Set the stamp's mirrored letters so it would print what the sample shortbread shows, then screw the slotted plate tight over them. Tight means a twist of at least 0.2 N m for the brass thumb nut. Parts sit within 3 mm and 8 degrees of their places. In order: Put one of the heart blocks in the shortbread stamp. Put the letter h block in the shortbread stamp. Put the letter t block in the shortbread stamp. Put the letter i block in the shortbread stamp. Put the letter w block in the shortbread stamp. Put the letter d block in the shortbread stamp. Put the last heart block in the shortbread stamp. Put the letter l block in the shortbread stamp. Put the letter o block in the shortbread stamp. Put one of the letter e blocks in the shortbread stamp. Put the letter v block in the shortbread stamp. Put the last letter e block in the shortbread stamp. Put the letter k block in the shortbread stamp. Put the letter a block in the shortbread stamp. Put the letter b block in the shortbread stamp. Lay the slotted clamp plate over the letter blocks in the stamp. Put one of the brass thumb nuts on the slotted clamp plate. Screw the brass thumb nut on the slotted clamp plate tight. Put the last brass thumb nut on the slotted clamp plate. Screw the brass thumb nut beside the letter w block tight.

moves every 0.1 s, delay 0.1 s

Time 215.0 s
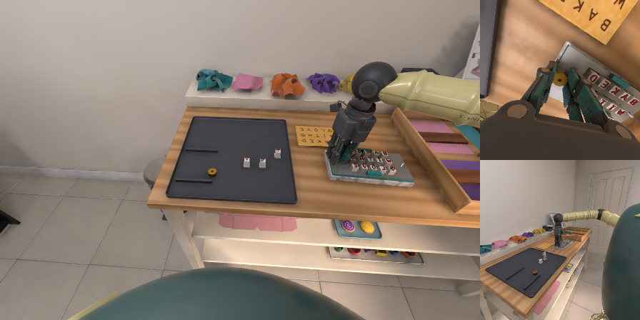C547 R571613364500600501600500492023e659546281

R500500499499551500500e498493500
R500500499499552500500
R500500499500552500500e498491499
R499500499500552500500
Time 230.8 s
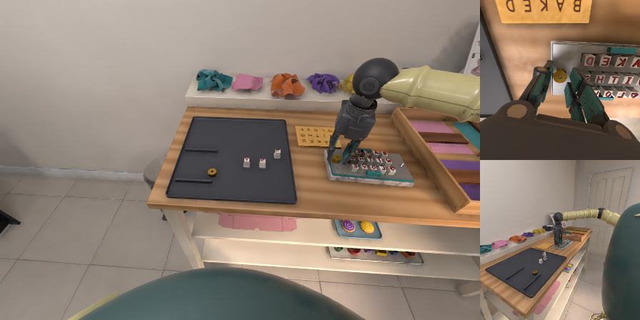C547 R571609364500600500593500464031e658544282

R475480497e489489512
R455486496500498499500e480490526
R442493495500497499500e473490534
R438497495500496500500e469490536
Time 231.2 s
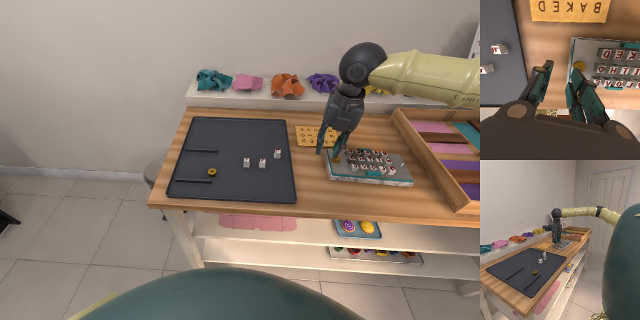C547 R554602363501600501594500467034e650539291

R438500494500495501500e466492537
R438500494500495501500e463493537
R438500494500495500500e461493536
R437501494500495500500e458494536
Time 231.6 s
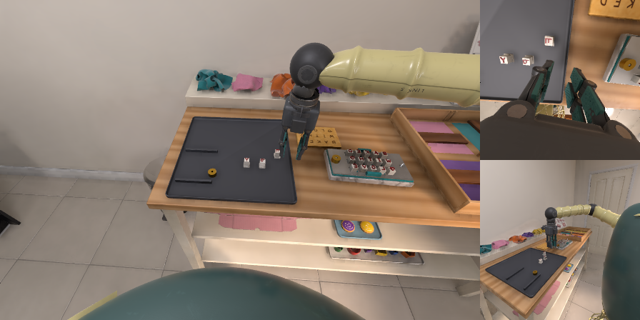C547 R527602360501600500597499474034e634535307

R438500494500495501500e455494534
R438500494500495501500e454495532
R438500494500495501500e452496530
R439502494500495501500e450497528
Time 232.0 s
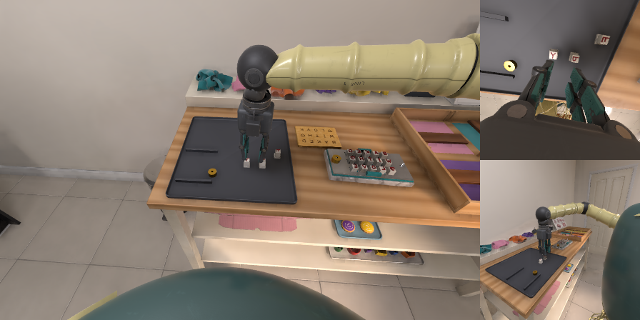C547 R496602357501600500598499483034e614533322

R442508494500495500500e451501526
R447514495e453505524
R462519496500498501500
R481521498
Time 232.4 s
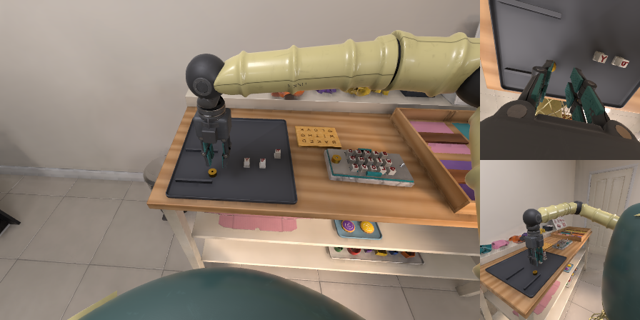C547 R478608355501600500599499487034e594534332

R494515499
hold
R500501500
hold
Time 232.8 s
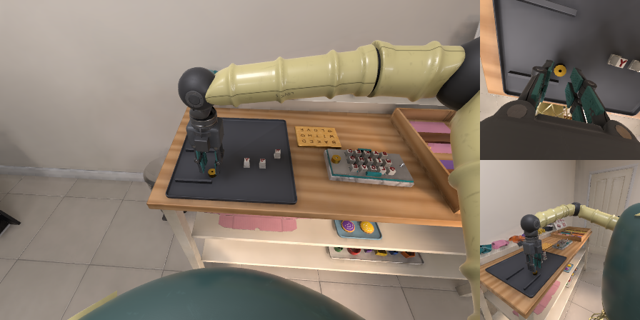C547 R476612355500600500599500487034e593536333

hold
hold
R500508501500504500500
R500517502500507500500
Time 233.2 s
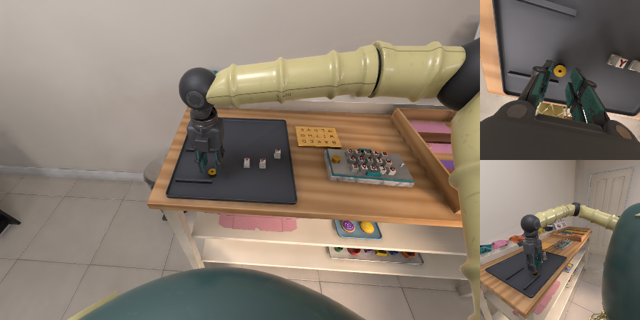C547 R476614356500600500599500483034e593537333

R500521502500505500500
R499517500
R499509499
R500502500501500500476
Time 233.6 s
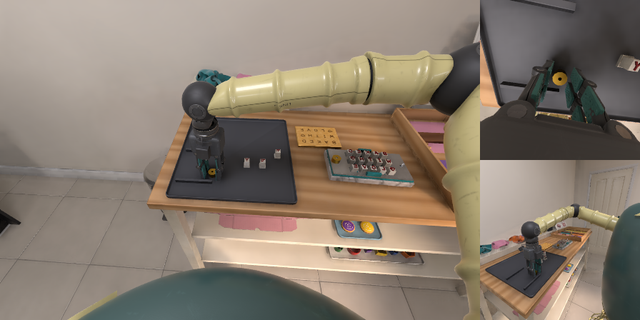C547 R476620356500600500598500481034e592540334

hold
hold
hold
R500498500
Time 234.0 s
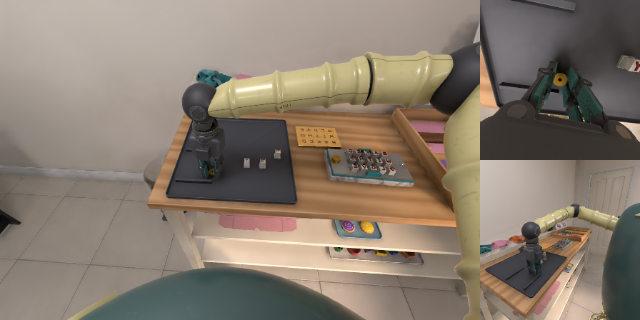C547 R476620356500600501598500480022e592539334

R500489499
R501478500
R512466500500498500500e513488491
R525460501499493500500
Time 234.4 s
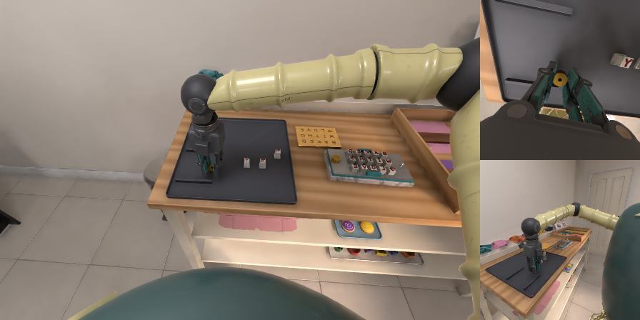C547 R480609356500600501599500483022e595535332

R543470502499483500500
R555486502500474500500
R556497501500467500500e550516478
R552500501499463499500e546519479
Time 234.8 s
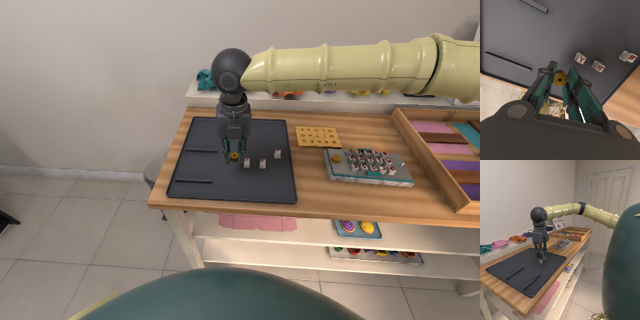C547 R499603356499600501598501517022e614536322

R549501501499461498500e541518479
R547500501500460499500e539517477
R547500501500460499500e537516476
R547500502500461499500e535516475
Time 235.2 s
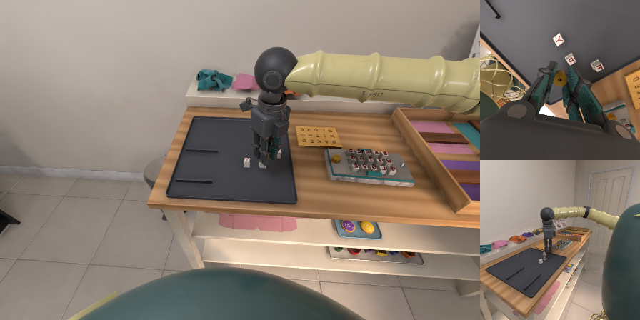C547 R520602357500600501572500570022e632544312

R546501502500461499500e533515474
R545501500499461499500e532514473
R545501500499461499500e530514473
R545500501500461500500e527513472
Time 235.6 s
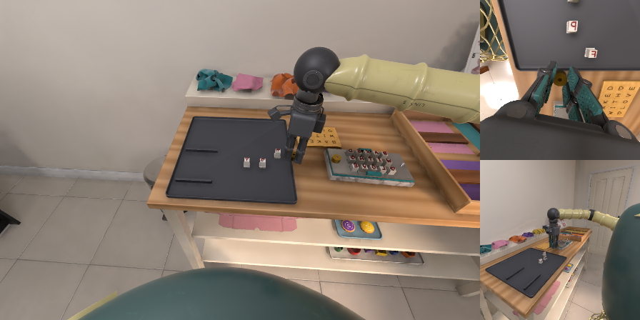C547 R540603357500600500521500598022e646551300

R546501501500461499500e528514470
R546500500500460499500e525512470
R546499501500460499500e523510470
R546499501500461499500e522512470
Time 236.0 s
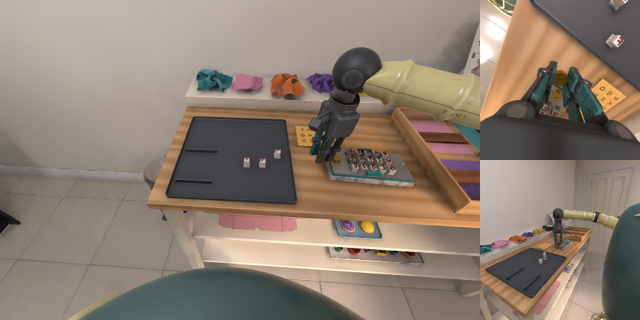C547 R560603357500600500462499593022e657556287

R545500501500461500500
R545500501500461499500
R545500501500461499500
R546499501500461499500e515509472
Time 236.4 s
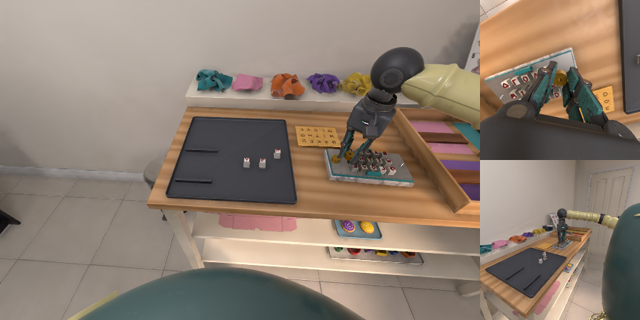C547 R580603358500600500417500556022e666560274

R549499501500460499500e514510472
R551500500500461499500e513507471
R555500501500467499500e513505469
R558501502500473499500e511506471
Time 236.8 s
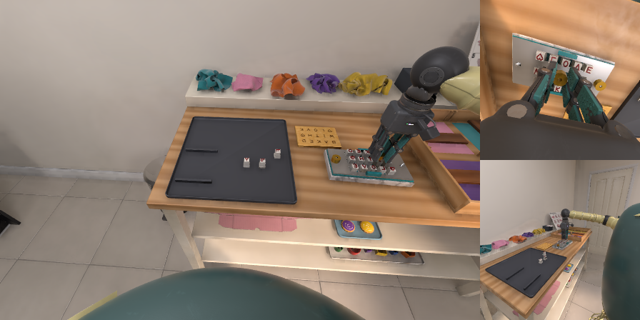C547 R603603358500600500400500503022e672564261

R550505502500483500500e509508476
R536509501500492500500
R519511501
R505512500
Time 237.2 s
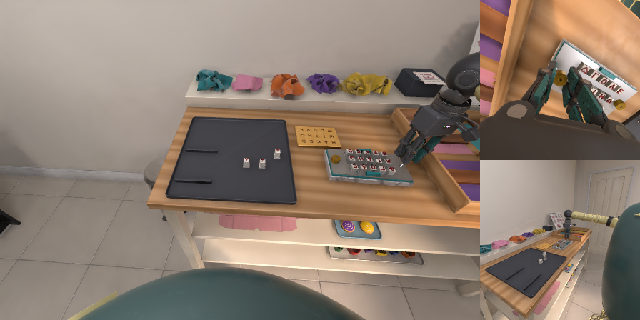C547 R620607358499600500401499487022e674567253

R499508500
hold
hold
hold
hold
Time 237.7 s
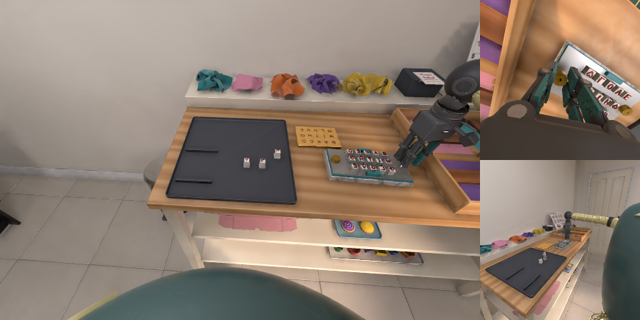C547 R620609358500600500401500487022e674568252

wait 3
R499500500
R498501500
R498503500
R499504500
R500504500
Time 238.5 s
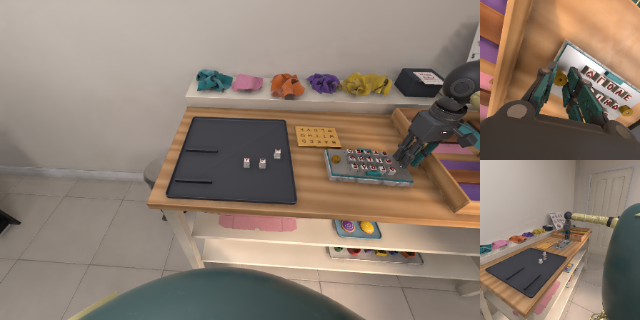C547 R619610358500600500401500487022e674568252

R500504500
R500499500
hold
hold
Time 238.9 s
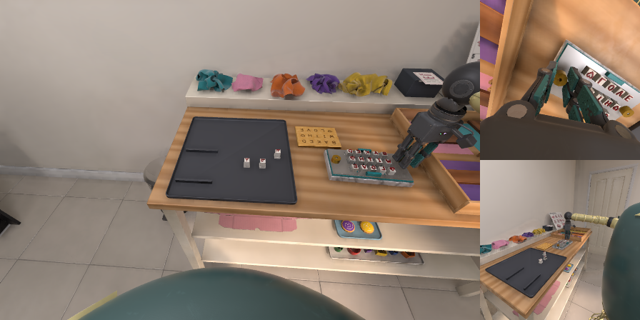C547 R619610358500600500401500487022e674568252

R499500500
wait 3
R500499500
hold
R500499500
hold
R500500500
R500502500
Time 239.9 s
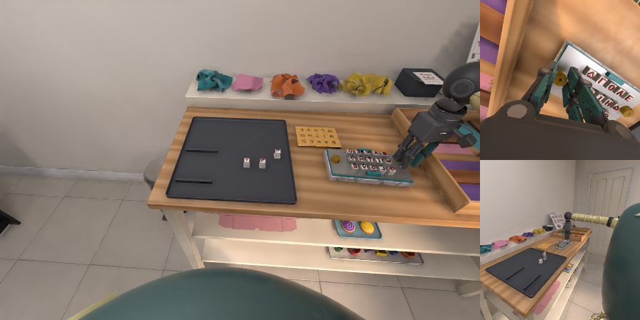C547 R620610358500600500401500487022e674568252

R500504499
R499499500
hold
hold
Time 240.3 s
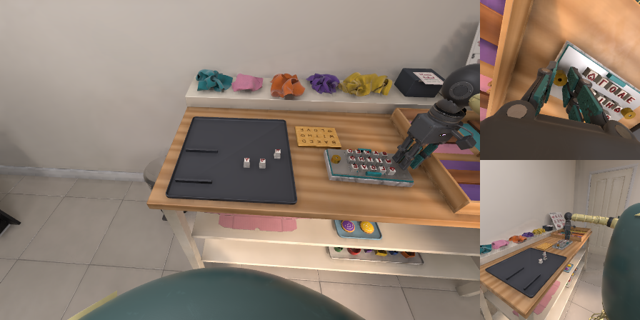C547 R620611358500600500401500487022e674568252

hold
R500500500
hold
hold
R499500500
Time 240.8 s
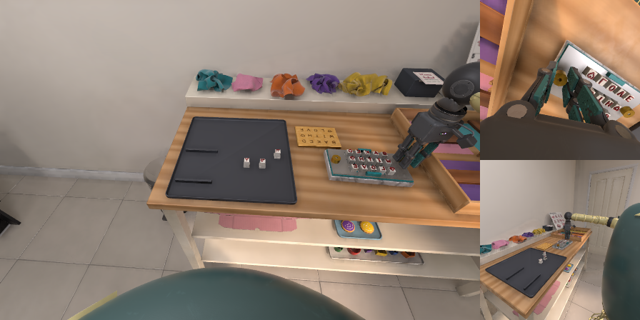C547 R620611358500600500401500487022e675568252

R499501500
R499502500
hold
R499501500
hold
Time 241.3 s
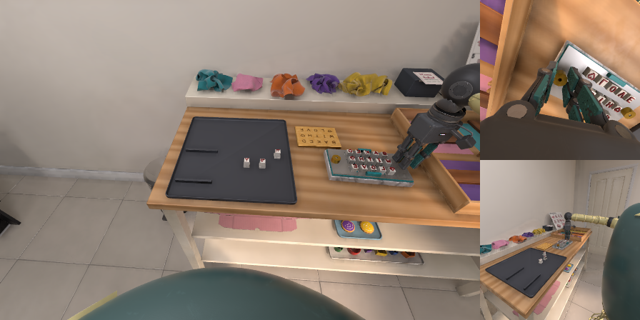C547 R620611358500600500401500487022e674568252

R499501500
hold
R500501500
R500501500
R499502500
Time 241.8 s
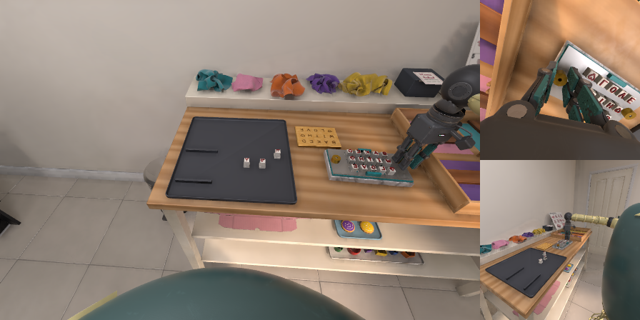C547 R620612358500600500401500487022e675568252

R499502500
R499501500
R499501500
R499502500
hold
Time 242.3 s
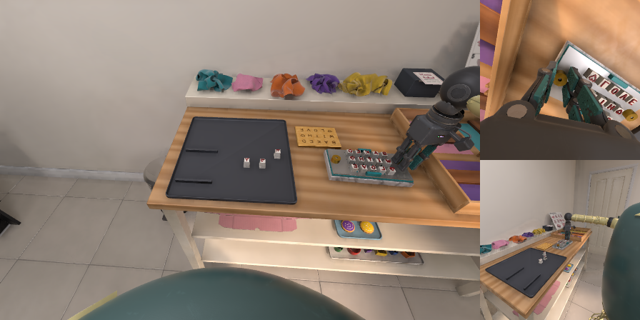C547 R620613358500600500401500487022e675568252

hold
R499501500
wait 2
R498502500
R498501501
R499501501
R500501501
hold
R500502500
hold
R501502499
R500501499
R499501499
R499502498
hold
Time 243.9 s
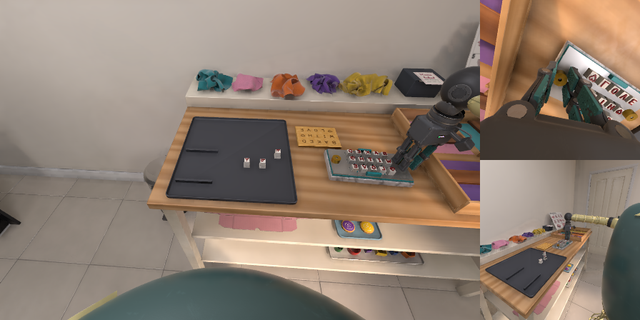C547 R620613358500600501401500487022e675568252

R498501499
R497501499
R497502500
R498502501
R499501501
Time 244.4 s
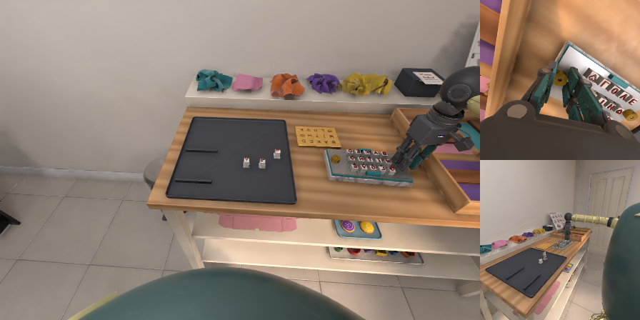C547 R620613358500600500401500487022e675568252

R500501502
hold
R501502501
hold
R500500501
hold
R499500501
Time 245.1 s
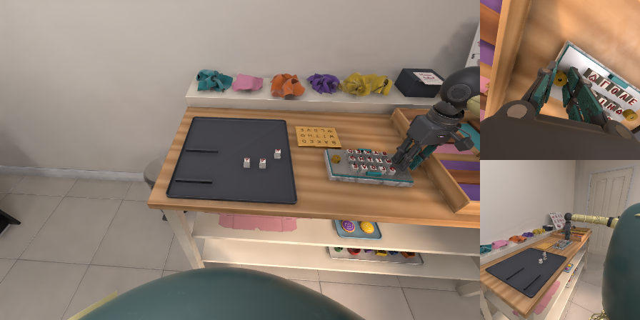C547 R620613358500600500401500487022e675568252

hold
hold
R500500501500521500500
R500500501500542500500
R499500501500550500500e500499500
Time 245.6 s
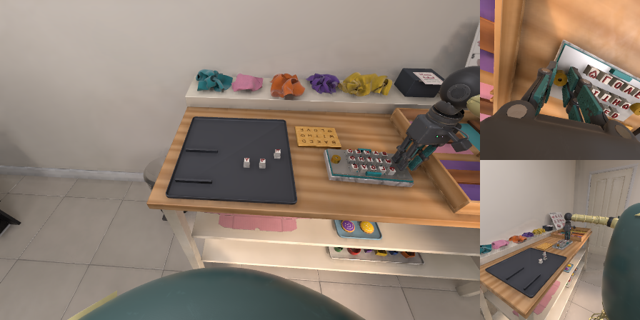C547 R620613358500600500401500517022e675567252

R499500501500551500500
R499500501500552500500e500499500
R499500501500551500500
R500500501500551500500e500499500
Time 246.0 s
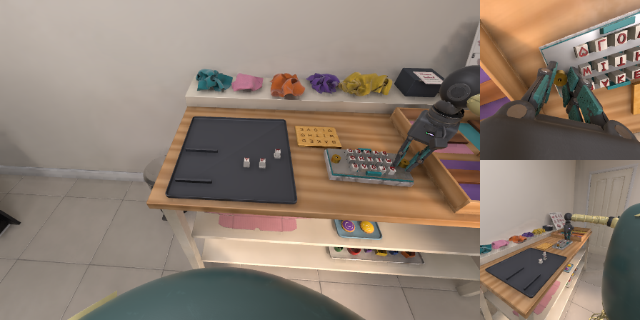C547 R620612358500600500440500580022e674566252

R500500501500552500500
R500500501500551500500e500499500
R500500501500551500500
R500500501500551500500e500499500
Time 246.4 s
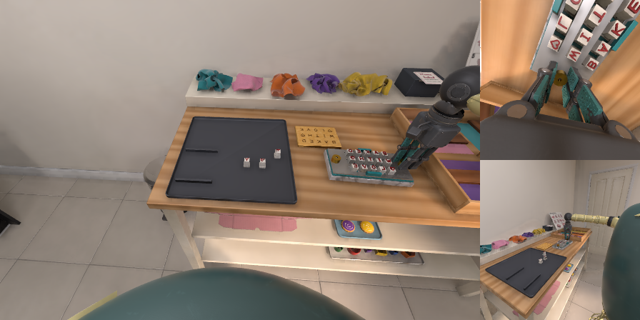C547 R620612358500600500512500599022e674565252

R499500501500551500500
R499500501500551500500e500499500
R499499501500552500500
R499499501500551500500e500498500
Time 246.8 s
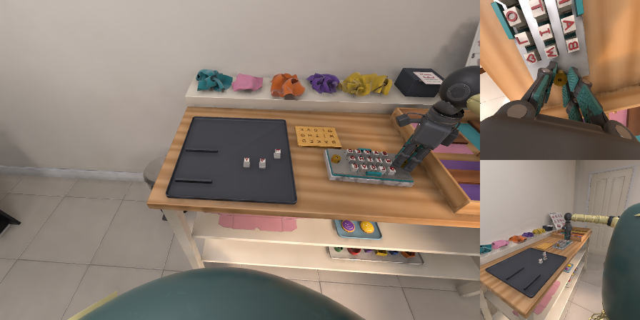C547 R620612358500600500578500563022e674565252

R499499501500551500500
R499499501500551500500e500499500
R499499501500551500500
R499499501500551500500e500499500
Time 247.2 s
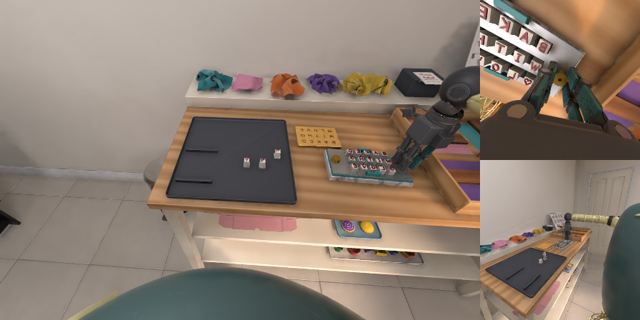C547 R620613358500600500600500492022e674564252

R499499501500551500500
R499500501500551500500
R499500501500551500500e500499500
R499500501500551500500
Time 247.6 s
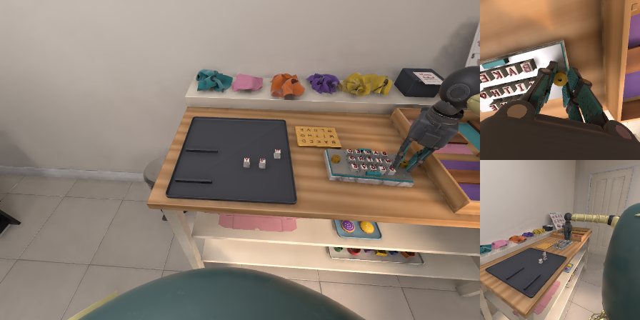C547 R620613358500600500567500426022e674563252

R499499501500551500500
R499499501500551500500e499499502
R499499501500551500500
R499499501500551500500
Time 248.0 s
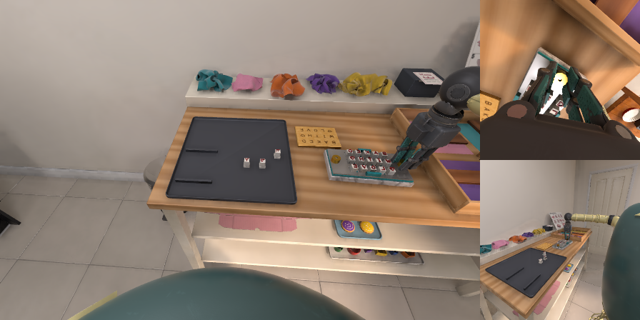C547 R620613358500600500497500400022e674562251

R499499501500551500500e500499500
R499499501500551500515
R500499501500538500507
R499499501500518500500
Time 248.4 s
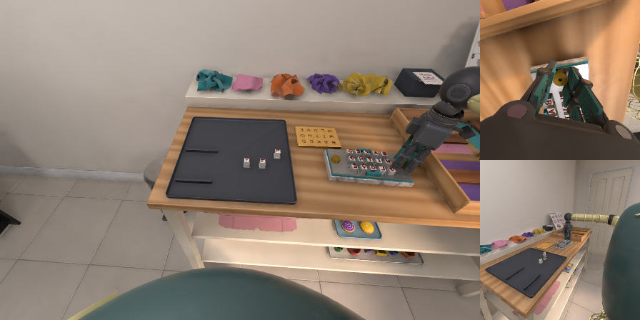C547 R620613358500600500434500425029e674561251

R499500500
hold
R500500500500486500500
R500499500500465500500e500504501
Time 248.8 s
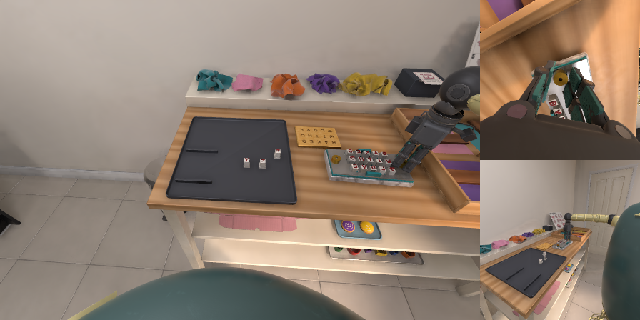C547 R620613359500600500443500418029e674561251

R499499500500452500500
R499500500500448500500
R499499500500448500500e500503501
R500499500500448500500
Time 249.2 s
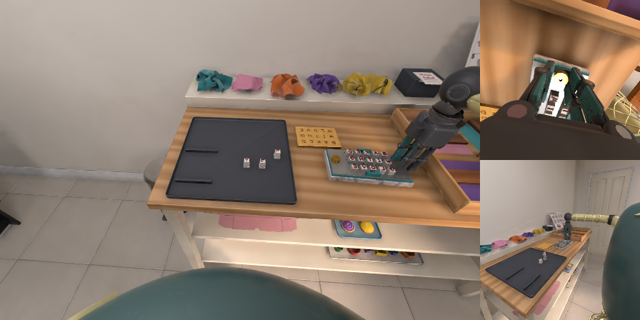C547 R620613359500600500507500400029e674562252

R500500500500448500500
R500500500500448500500e500504501
R499500500500448500500
R499500500500449500500
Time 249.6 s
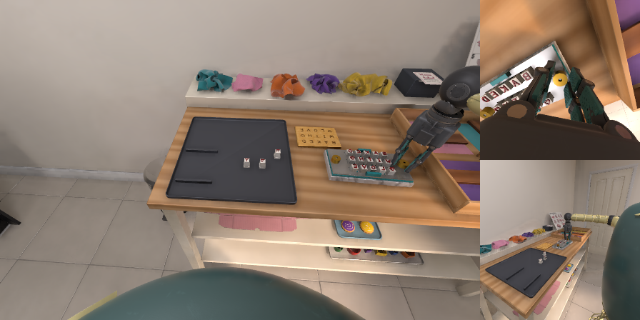C547 R620613359500600499576500434029e674564252

R499500500500448500500e500503501
R499499500500448500500
R500500500500448500500
R500499500500448500500e500502500
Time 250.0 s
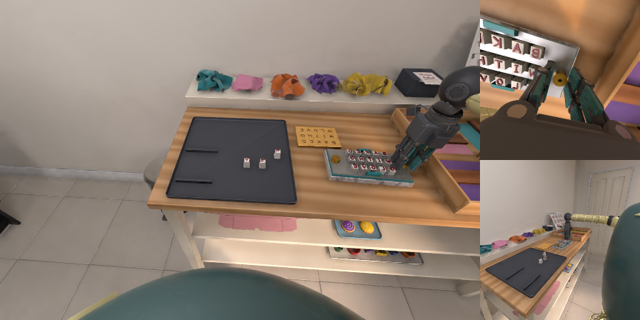C547 R620613359500600499600500507029e674564252

R499499500500448500500
R499500500500448500500e500505501
R499499500500449500500
R500500500500448500500
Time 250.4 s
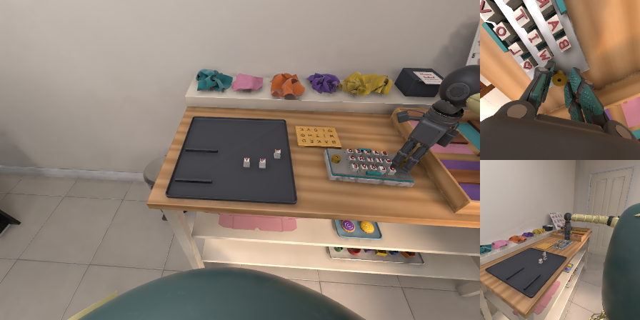C547 R620613359500600500566500575029e674565252

R500500500500448500500e500502500
R499500500500448500500
R499500499500449500500
R500499499500448500500e500503500
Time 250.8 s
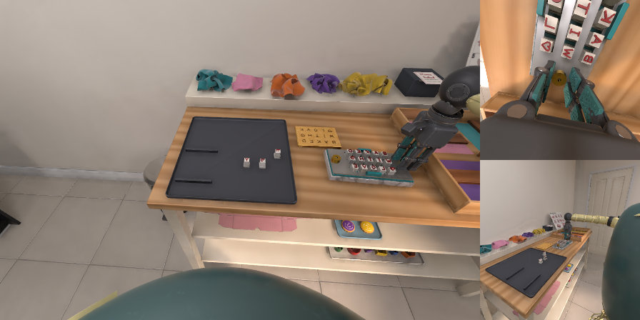C547 R620613358500600500494500600029e674566252

R500500500499448500500
R499500501500449500500
R499499501500448500500e500504501
R499499499500448500500
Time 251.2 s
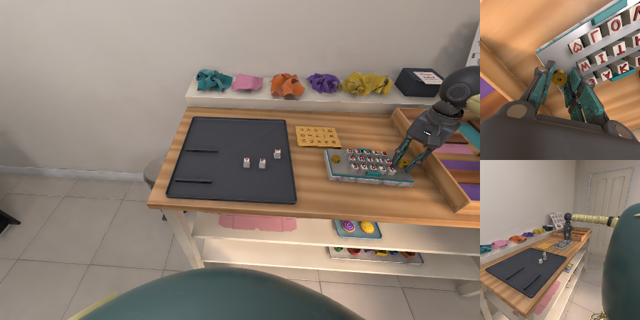C547 R620613359500600500419500558029e675567252

R500500500500449500500
R500500500500448500500e500501500
R499500500500448500500
R499500500500455500500
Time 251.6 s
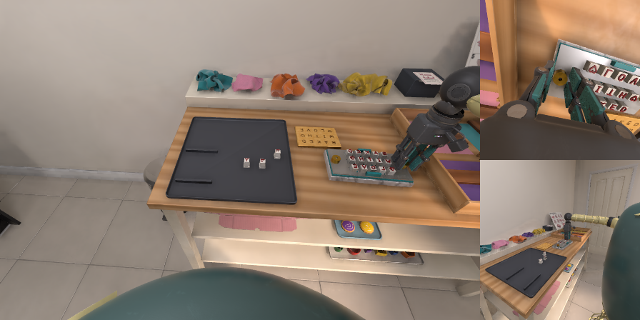C547 R620613358500600500400500494029e675568252

R499499500500474500500e500502500
hold
hold
hold
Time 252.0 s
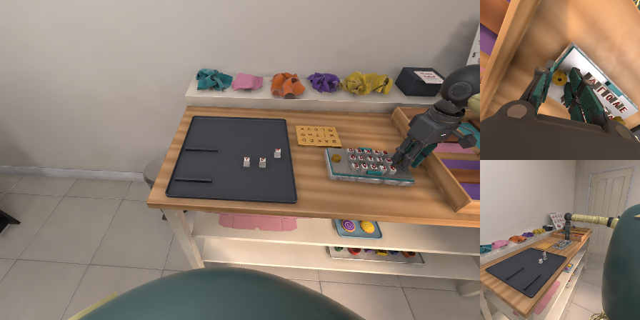C547 R620612358500600500404500471029e674567252

R499500500500500500488
hold
hold
hold
